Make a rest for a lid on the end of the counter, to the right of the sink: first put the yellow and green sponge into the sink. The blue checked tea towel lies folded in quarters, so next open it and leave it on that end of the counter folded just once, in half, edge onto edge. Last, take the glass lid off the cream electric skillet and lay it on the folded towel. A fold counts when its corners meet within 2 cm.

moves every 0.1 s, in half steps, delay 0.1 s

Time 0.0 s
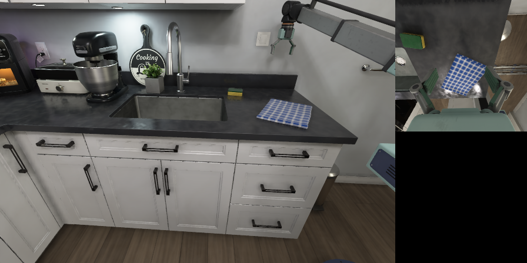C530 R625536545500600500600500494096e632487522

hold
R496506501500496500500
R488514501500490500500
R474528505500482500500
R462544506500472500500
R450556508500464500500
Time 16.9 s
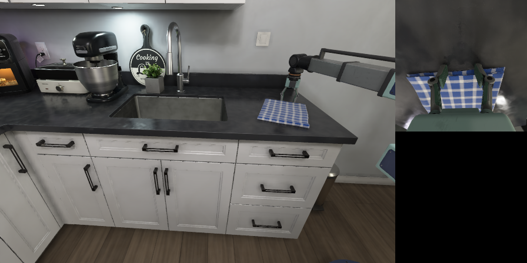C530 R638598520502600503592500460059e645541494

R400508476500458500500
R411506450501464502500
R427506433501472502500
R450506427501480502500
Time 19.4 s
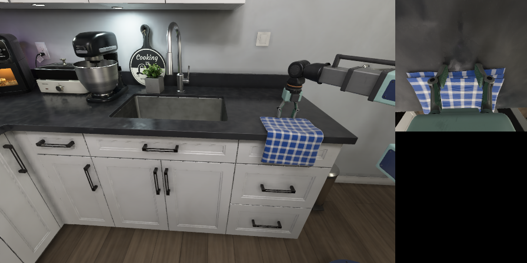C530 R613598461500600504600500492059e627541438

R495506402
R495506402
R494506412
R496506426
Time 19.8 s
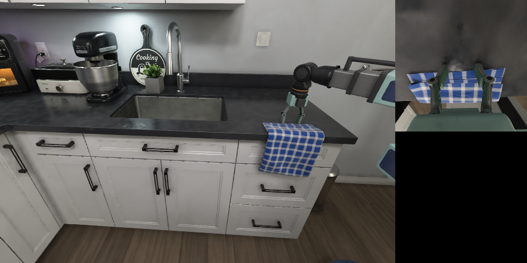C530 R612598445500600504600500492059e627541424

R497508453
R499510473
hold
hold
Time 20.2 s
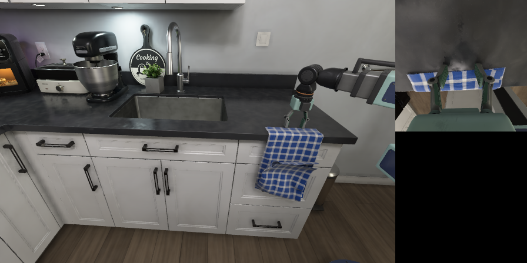C530 R611598436500600504600500492059e628541415

hold
hold
hold
hold
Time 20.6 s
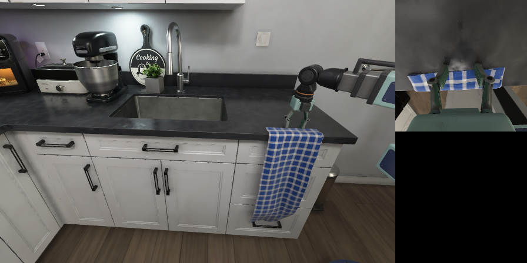C530 R611598436500600504600500492059e628541415

hold
hold
hold
hold
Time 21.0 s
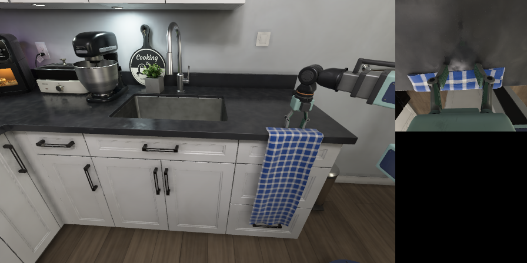C530 R611598436500600504600500492059e628541415

hold
hold
hold
hold
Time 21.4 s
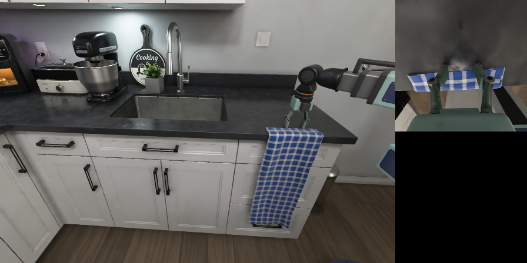C530 R611598436500600504600500492059e628541415

hold
hold
hold
hold
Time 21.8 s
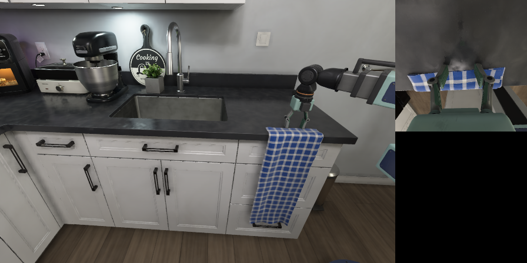C530 R611598436500600504600500492059e628541415

hold
hold
hold
hold
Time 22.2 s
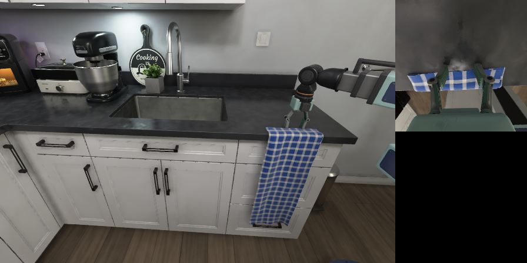C530 R611598436500600504600500492059e628541415

hold
hold
hold
hold
hold
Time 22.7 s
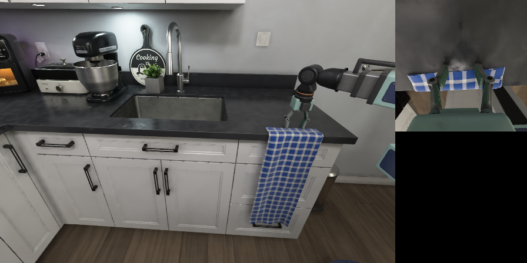C530 R611598436500600504600500492059e628541415

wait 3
R501508512
R501506527
R503506549
R503506563
R502506574
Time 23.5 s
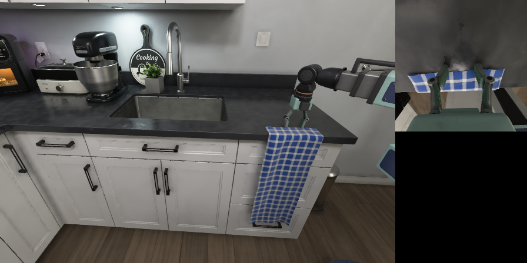C530 R611598438500600503600500492058e628541418

R503506576
R503506570
R504504557501500502500
R504500536502500514500
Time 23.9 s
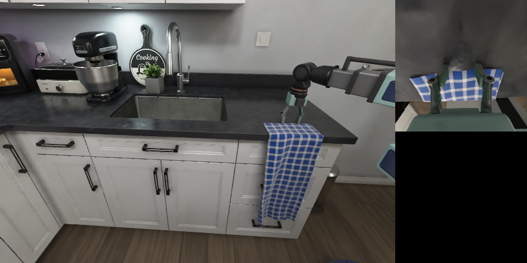C530 R612598449500600503600500492059e627542428

R505496519503498526500
R506492507503494534500
R502492499503486534509
R496496495503474524500
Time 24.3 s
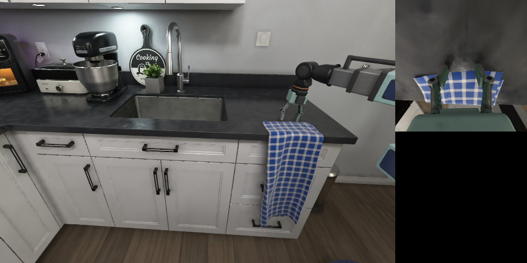C530 R613597454490599503599510493058e633541431

R490500488502464514500
R490502486502456506500
R492504486500454500500
R494506487502460491500
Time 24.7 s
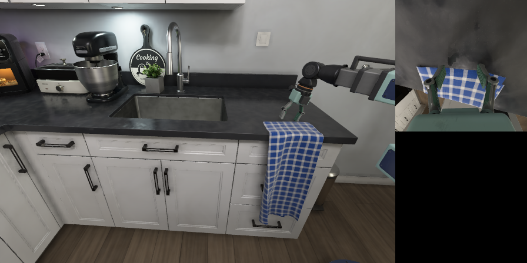C530 R612596452479598502597520509068e637541431

R495510489505470480500
R494514493508482471500
R495514495511490464500
R495508497512496461500
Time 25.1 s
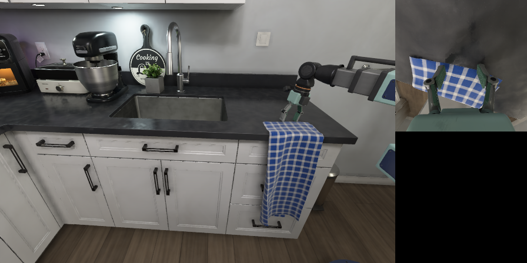C530 R611597450488599500595512528068e633541430

R496498499511500459500
R495490497512506461500
R499492496509514466500
R502496491506526477500
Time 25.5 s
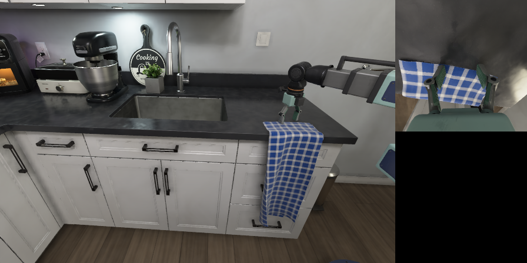C530 R610597450509599506595490529068e621541428

R506500490503538487500
R507502488502544493500
R508502485501546498500
R507506488500540508500
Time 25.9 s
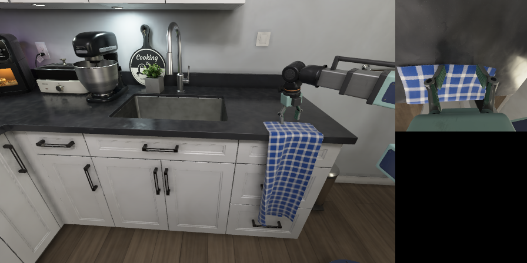C530 R611596448520598506597480512068e616541427

R507510490500532521500
R509514493500520531500
R507514496502510535500
R506512498503504526500
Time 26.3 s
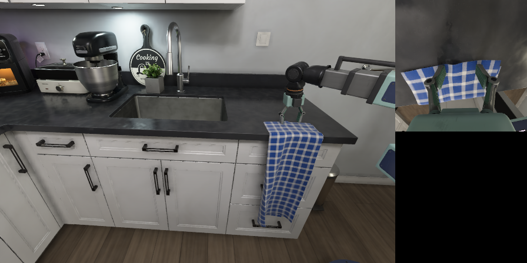C530 R612597447512599503599488494067e621541426

hold
hold
hold
hold
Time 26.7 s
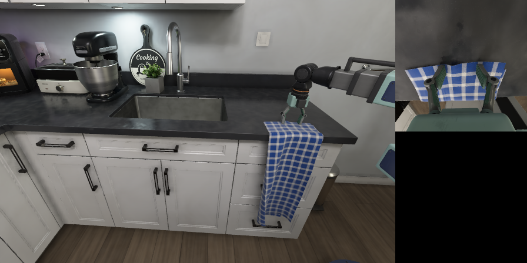C530 R612598446500600504600500492068e628542425

hold
hold
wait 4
R501504518
R502506537
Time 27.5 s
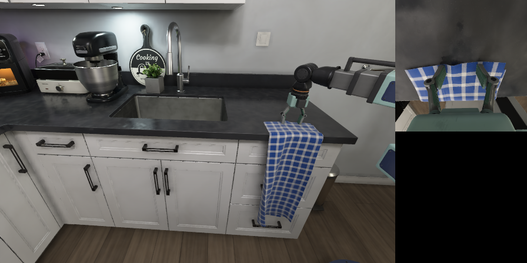C530 R612598446501600504600500492068e628542425

R503506563
R504506580
R503506593
R504506596500500500500
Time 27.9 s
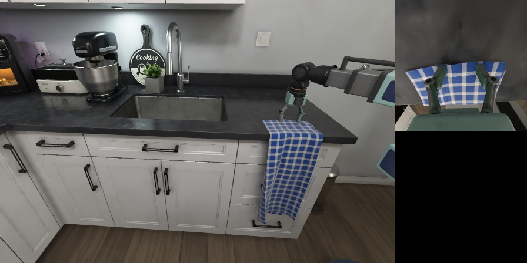C530 R613598454500600503600500492068e627542432

R505506598
R505506600
R506506610
R507506621
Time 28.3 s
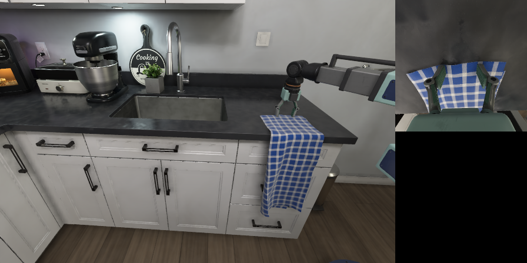C530 R613598469500600503600500492068e627542446

R507504629
R508504633
R508504633
R508504633
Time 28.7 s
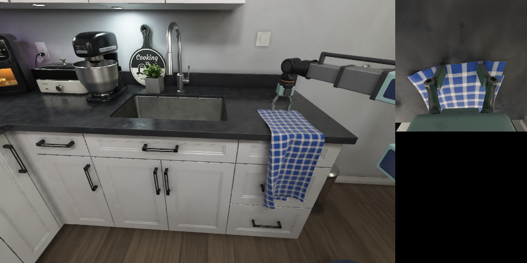C530 R615598488500600503600500492068e627542464

R507504629
R508504624
R507504606
R507504583
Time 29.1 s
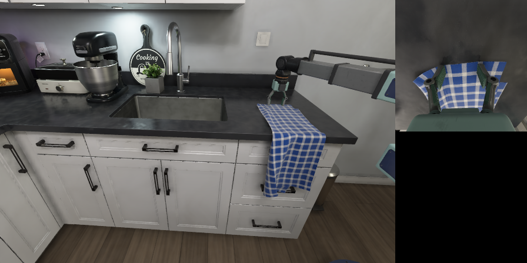C530 R616598508500600503600500492068e627542484

R504504551
hold
hold
hold
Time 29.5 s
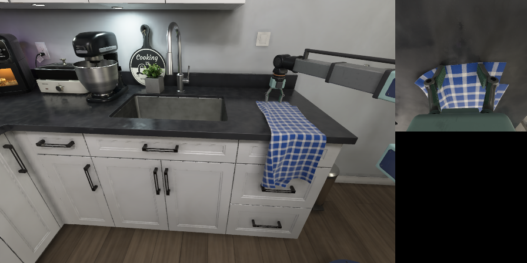C530 R616598518500600503600500492068e627542494

hold
hold
hold
hold
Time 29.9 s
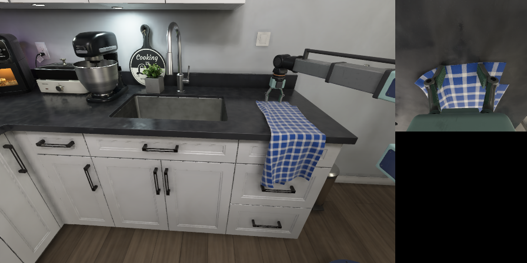C530 R616598518500600503600500492068e627542494

hold
hold
hold
hold
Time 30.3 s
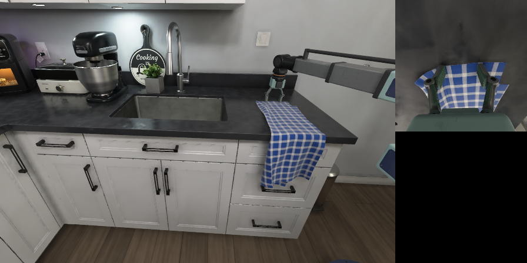C530 R616598518500600503600500492068e627542494

hold
hold
hold
hold
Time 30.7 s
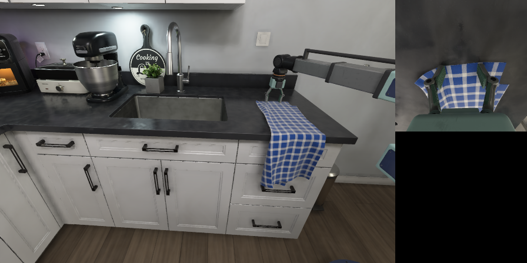C530 R616598518500600503600500492068e627542494

hold
hold
R506490498500500500495
R510476491500500500490
R522474475500498500490
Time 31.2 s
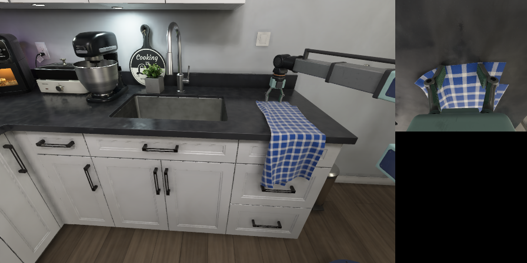C530 R617598518500600503600500493068e627542494

R529484463500496500478
R526506466
R517522479500498500485
R504520491
